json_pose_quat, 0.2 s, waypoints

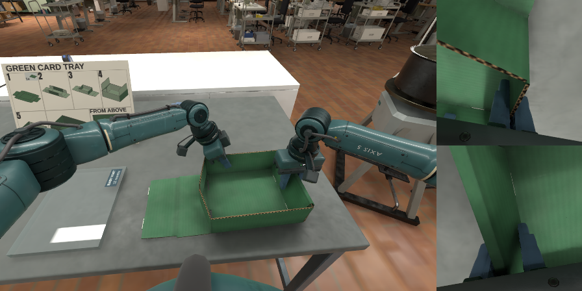R 441 -245 39, 0 2 -100, -2 100 2, 24. L 533 -77 47, 1 -43 -90, 100 1 0, 2. Base. Head -6 41. Camera 113 -9 494, 75 -7 -66, -10 -100 0
{"right": {"position": [0.441, -0.245, 0.039], "rotation": [0.000, 0.008, -1.000, -0.009], "gripper": 0.024}, "left": {"position": [0.533, -0.077, 0.047], "rotation": [0.157, 0.685, 0.695, -0.155], "gripper": 0.002}, "base": [0.000, 0.000, 0.000], "head": [-0.099, 0.721]}

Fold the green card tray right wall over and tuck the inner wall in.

{"right": {"position": [0.442, -0.249, 0.040], "rotation": [0.001, 0.004, -1.000, 0.002], "gripper": 0.015}, "left": {"position": [0.533, -0.075, 0.046], "rotation": [0.155, 0.686, 0.694, -0.152], "gripper": 0.000}}
